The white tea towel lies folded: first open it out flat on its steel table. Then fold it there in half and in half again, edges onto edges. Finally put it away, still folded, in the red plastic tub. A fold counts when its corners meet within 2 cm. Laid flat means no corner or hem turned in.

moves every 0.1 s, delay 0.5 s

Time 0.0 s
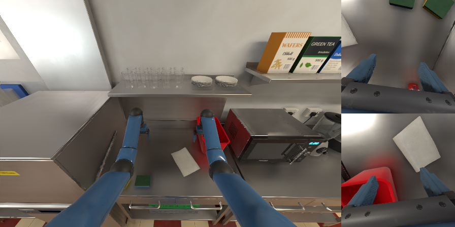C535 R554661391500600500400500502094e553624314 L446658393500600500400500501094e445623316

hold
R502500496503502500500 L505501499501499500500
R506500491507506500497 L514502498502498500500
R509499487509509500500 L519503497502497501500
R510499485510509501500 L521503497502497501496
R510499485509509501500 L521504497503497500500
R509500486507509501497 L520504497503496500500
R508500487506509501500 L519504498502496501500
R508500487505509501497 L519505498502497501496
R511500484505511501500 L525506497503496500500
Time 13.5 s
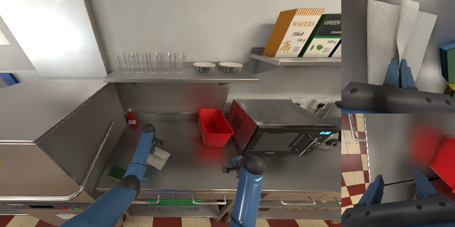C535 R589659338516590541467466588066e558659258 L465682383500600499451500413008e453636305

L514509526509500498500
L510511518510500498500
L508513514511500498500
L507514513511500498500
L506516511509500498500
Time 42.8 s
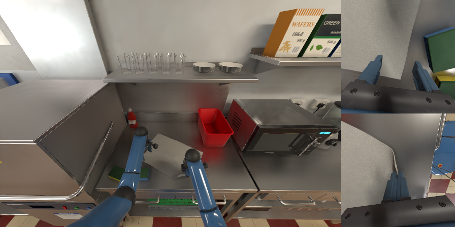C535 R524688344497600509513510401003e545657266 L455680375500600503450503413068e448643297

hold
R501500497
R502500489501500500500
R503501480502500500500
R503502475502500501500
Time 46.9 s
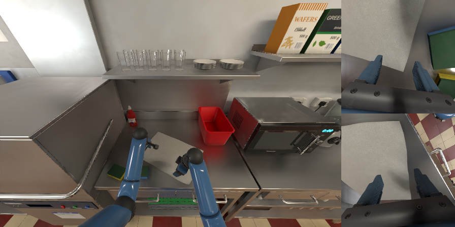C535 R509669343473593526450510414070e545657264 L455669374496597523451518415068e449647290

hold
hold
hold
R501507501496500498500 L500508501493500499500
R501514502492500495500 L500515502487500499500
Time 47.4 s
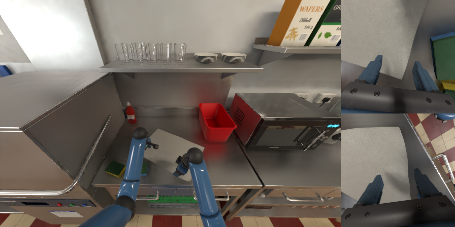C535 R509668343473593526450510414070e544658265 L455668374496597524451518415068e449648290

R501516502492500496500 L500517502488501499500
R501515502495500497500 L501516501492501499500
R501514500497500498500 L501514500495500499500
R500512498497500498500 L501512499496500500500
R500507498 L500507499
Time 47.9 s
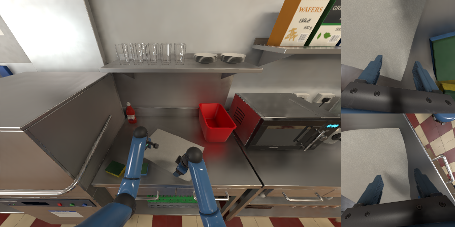C535 R510670344475594522451507413070e544658266 L455670375496599516451513414068e449647292

R500502501499500500487 L500502500499500500488
R502501503 L501501502
R503501505500500500476 L503501505500500500477
R503501506 L504501506
R503501506500500500466 L504501506500500500468
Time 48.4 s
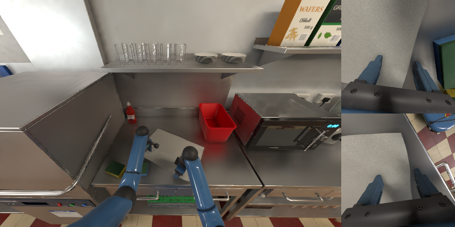C535 R510678344480597513451502413070e543657268 L455678375497600503450501413068e449643297

R503501506 L503501506
R503501506500500500490 L502501505500500500490
R503501505500500500490 L502501505
R503501504500500500490 L503501505500500500490
R503501505500500500490 L503501505
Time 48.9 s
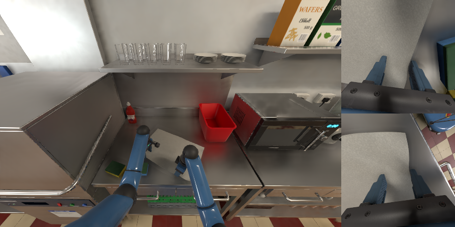C535 R511678346480597513451502413047e543656270 L456678377498600503451502413044e450642298

R503501505500500500490 L502501504500500500492
R502501504 L502501504
R502501504500500500495 L502501504500500501495
R502501505500500500495 L502501504
R503501505 L502501504
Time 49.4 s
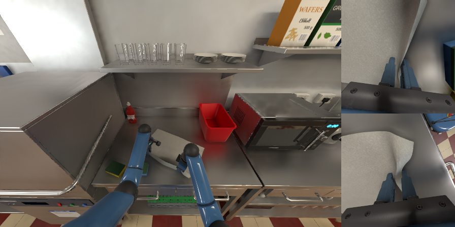C535 R513677349480597513451502413015e543656272 L458678380498600503450502413017e451640301

L501501503
hold
hold
hold
hold
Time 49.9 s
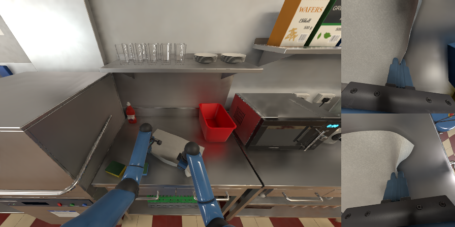C535 R514677351480597513451502413003e543655274 L459678382497600503450501413002e451638303

R505490509502501501500 L505488509
R510479518503501501500 L510477518
R513475523504500501500 L513473523
R514478525504499501500 L514477524
R515481526504500501500 L515480526
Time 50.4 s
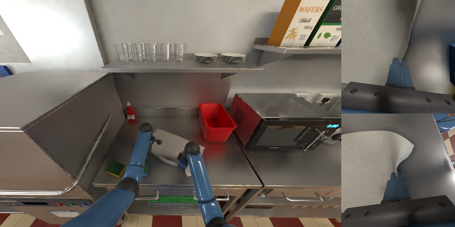C535 R514677351480597513451502413003e543655274 L459678382497600503450501413002e451638303

R515485527 L515485527
R515492526498500499500 L515491527
R514498525494500498500 L515497526
R514503526494500498500 L514503526504500499500
R516509528497500499500 L515509528511500497500
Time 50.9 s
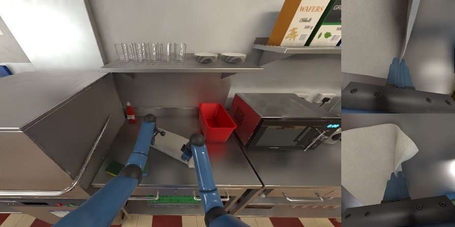C535 R520667362478596519451506413003e544651281 L465667393497600503450501413002e454627312

R513509521 L512509522511500497500
R506504509 L506504510506500499500
hold
hold
hold
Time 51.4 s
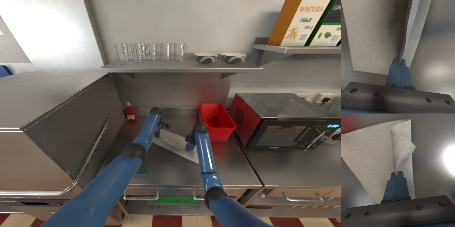C535 R528665377480597513451502413003e546643295 L474665407498600507451505413002e459605325

hold
hold
hold
hold
hold
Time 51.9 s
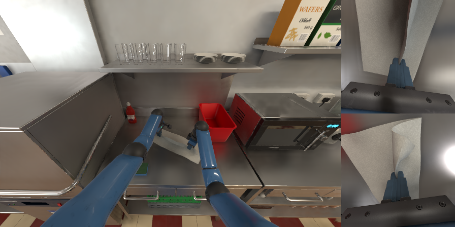C535 R531667381480597513451502413003e548640300 L476667412500599515451512414002e461604325

hold
R505499509 L504500508507500498500
R510499518 L509500515513500497500
R511503519 L509504515515500497500
R508509514 L507508513514500497500
R505514509 L505512509510500498500
R504516506 L504511506
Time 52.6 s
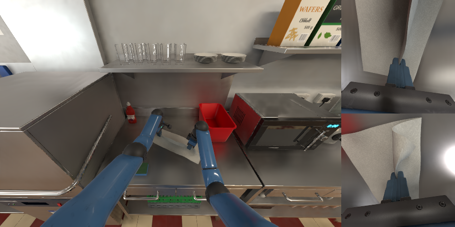C535 R531667381480597513451502413003e548640299 L476667412500599514451512414002e461604325

R502510503 L502507503
R501503501
L500500500
hold
hold
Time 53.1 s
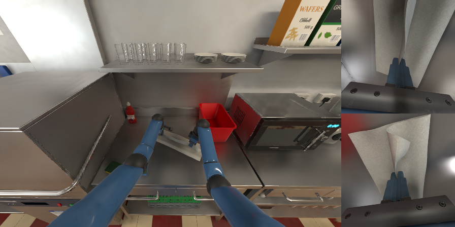C535 R535671389480597513451501413003e549635304 L480670419505593537452534419002e460616319

hold
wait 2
R500499500500500500512 L500500500500500500512
hold
L500499501
R500500500
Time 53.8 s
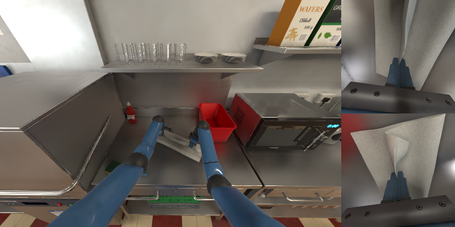C535 R536674390480597513451502413003e550635305 L481672420505593537452535420002e461615320

hold
hold
R500499500500500500514 L500500499500500500514
R500499501 L501500500
hold
R501500500
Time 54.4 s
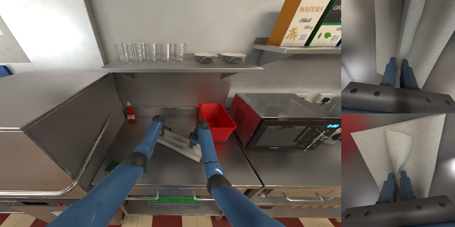C535 R536674390480597513451502413015e550635305 L481672420505593537452535420014e461614320

hold
L500499500
R500499501
L500500501
R501499502 L501500502502500499500
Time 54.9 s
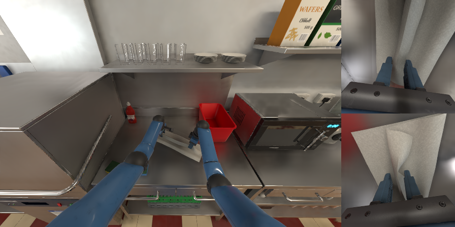C535 R536674391480597513451502413029e550635305 L481672420505593537452535420028e461614320

R506500509502500499500 L505499509508500498500
R511500518504500498500 L510499517514500497500
R512500521504500498500 L512498520517500496500
R512500522505500498500 L512498520518500496500
R512499521505500497500 L511497520518500496500
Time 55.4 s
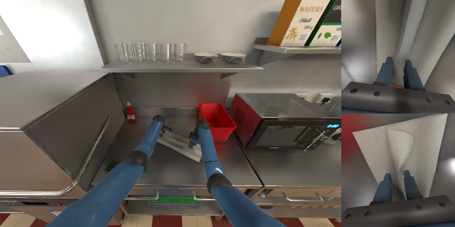C535 R536674391480597513451502413029e550634305 L481672421505592538452535420028e461613321

R511496518504500497500 L510495517516500496500
R504483507503500498500 L504487507510500498500
R498471494501502499500 L497480496504501500500
R496474488500507500500 L494480491499506504500
R498484486500513501500 L493487491495511508500
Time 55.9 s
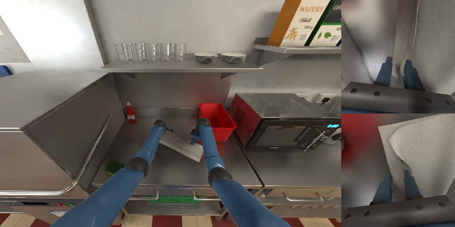C535 R542674401483597520451510413029e552630310 L487672430510578562455559433028e462619317

R499491486499516502500 L493491494494513510500
R499494488499516502500 L494494495493513511500
R499494488499515501500 L494494495493513511500
R499494487499515501500 L494493494494513510500
R499493486499515502500 L493492494494513510500
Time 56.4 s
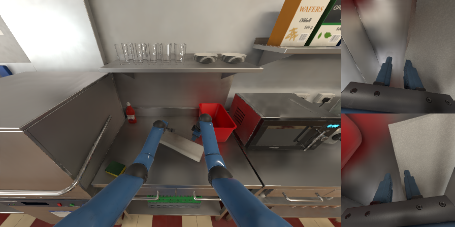C535 R543664402487596524445513418029e551628311 L487664431514572568450565442028e461625313

R500493486499516501500 L493493494493513510500
R500494487499516501500 L493493495493513510500
R501495488499515502500 L493494496494513510500
R502495489499515502500 L493495497494513510500
R502495489499516502508 L492495498494513510507
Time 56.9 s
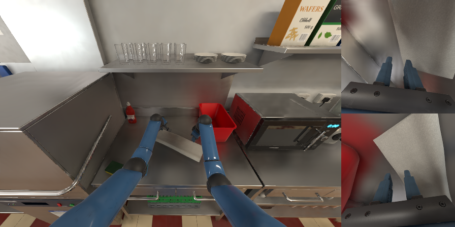C535 R543660394492596526422511438029e550634305 L483660428514582556425545452028e459620317

R503495489500516503500 L492495498498515508500
R505496489502515504515 L491495498502516505514
R506496490503515505500 L491496499503516504500
R506497490502516505508 L491495501503517504517
R507498491502516505500 L491496501503517504500
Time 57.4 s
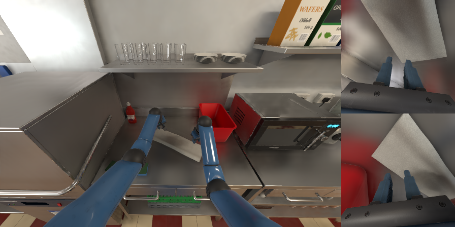C535 R543657387497596527407507464029e549638302 L479657426509590542408524469028e459611322

R509498492502516505508 L491497502503517504507
R509498492503516505500 L491497502503517504500
R508498491503515505508 L491496502503517504507
R508498491502515505500 L490497502503517504500
R508498491502516505508 L490497503503516504507
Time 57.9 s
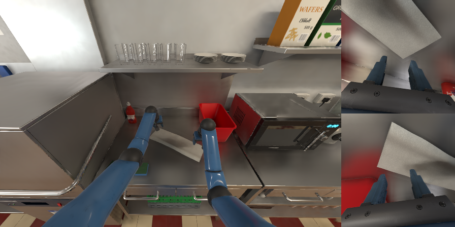C535 R546655382498595531400499494052e550642297 L474655426513590542401515500050e456611323

R508498492503516505500 L490497503504516504500
R508498493503514504500 L491497502503516504500
R505499495501509502500 L495498501502510503500
R501499498500503501500
hold
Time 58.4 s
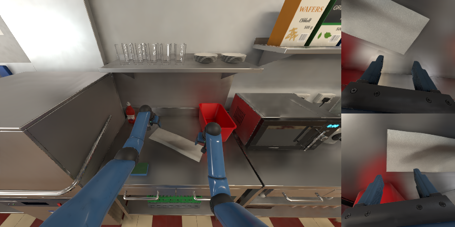C535 R551654377499593536404489524075e551646292 L469653427520589541406506533070e451611324

hold
R519496494502500497500
R539492487503501495503
R546492484503501495500
R545491485504501495500
R545491485504501495500
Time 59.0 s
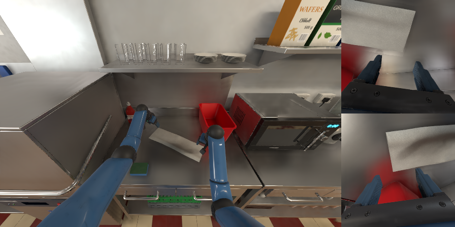C535 R553653375500592539410483540076e552648288 L466652428523588541413500550071e448609325

R544492486503501494500
R544492486503501494500
R541492487503502495500
R525495492502501497500
R508498497
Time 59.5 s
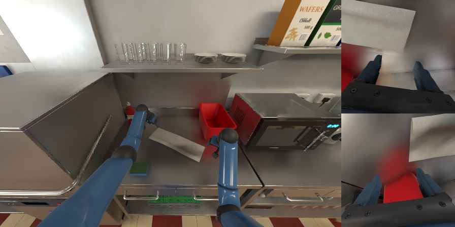C535 R572650368508589544409488541079e558650284 L466652428523588541413500550071e448609325

hold
L499500500
hold
hold
R500502500 L500502500
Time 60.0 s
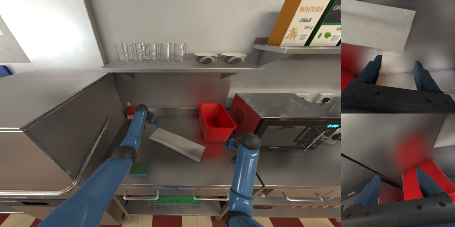C535 R593646362516586549409493542079e565652279 L466652428523588541413500550071e448609325

R500509500e499509499 L500508500e500508501
R500517500e499518499 L500516500e500517500
R500522500e499522499 L500522500e500521500
R500522500e499521498 L500522500e500520500
R500519500e499520500 L500519500e500519500
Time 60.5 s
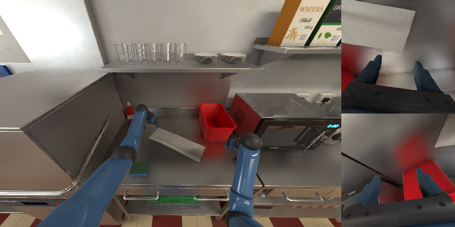C535 R593646361516586549409494542079e565652279 L466652428523588541413500550071e448609324

R500512499e501516503 L500512499e500516501
hold
hold
hold
hold
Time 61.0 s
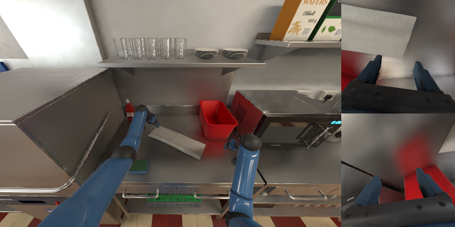C535 R593647361516586549409494542079e565652278 L466654428523588541413500550071e448609324

hold
L502511501500499498500
L503521503501498496500
L502522502501499497500
L501518501501499498500
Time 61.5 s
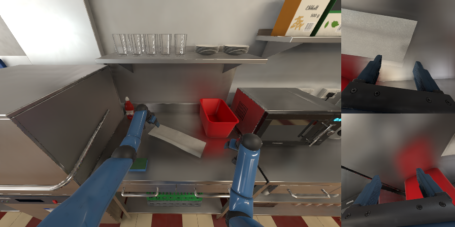C535 R593646361516586549409494542079e565652279 L466652428523588541413500550071e448609325

L501514501
L501511500
L501506500
L501502499500500500488
L502501498
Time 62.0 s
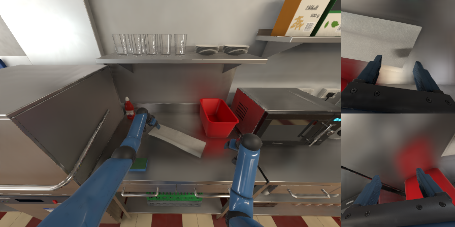C535 R593646361516586549409494542079e565652279 L467659429526587542413502548071e448609324

L505501497500501500476
L506501496
L506501496500500500478
L506501497
L505501497499500500490
